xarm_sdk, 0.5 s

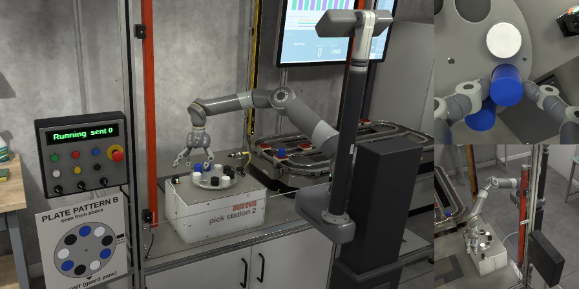R 689 329 1023, 0 0 -100, 58 81 0, 35, tips 0 -30 175, 30 108 169, 0 28 177, -30 109 169. Base. Camera -949 1052 1833, 83 -42 -36, -44 -90 3
arm.set_servo_cartesian([688.6, 329.1, 1023.5, -179.8, -0.1, 144.5])
arm.set_gripper_position(194)
arm.move_thumb(0.0, -30.5, 175.4)
arm.move_index(30.3, 107.9, 169.2)
arm.move_middle(0.0, 27.5, 177.4)
arm.move_ring(-30.3, 109.3, 169.1)
base.move(0.0, 0.0, 0.0)

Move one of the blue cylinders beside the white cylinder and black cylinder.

arm.set_servo_cartesian([687.6, 328.7, 1052.6, -179.9, 0.0, 145.0])
arm.set_gripper_position(113)
arm.move_thumb(0.0, -21.5, 173.0)
arm.move_index(30.3, 96.5, 175.1)
arm.move_middle(0.0, 14.1, 173.3)
arm.move_ring(-30.3, 100.9, 173.8)
